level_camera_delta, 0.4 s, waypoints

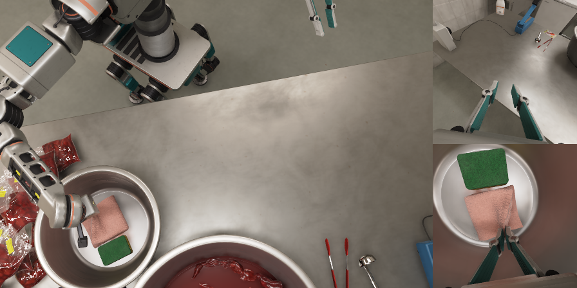R -406 1158 70, -11 99 4, -87 -7 -49, 5. L 325 916 601, 40 74 -54, -80 0 -60, 36. Camera 1219, 0 97 25, 100 0 0

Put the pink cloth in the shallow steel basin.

R498502499500500500515 L500500500500500500500
